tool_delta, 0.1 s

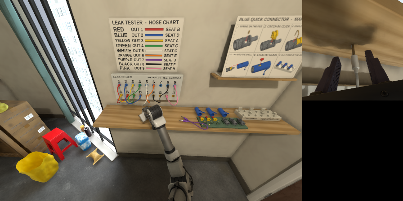R -44 470 547, -28 66 69, -81 22 -54, 43. Base. Camera 1366, 0 54 84, 100 0 0

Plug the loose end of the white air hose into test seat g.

R487500512500499501491 B500500500
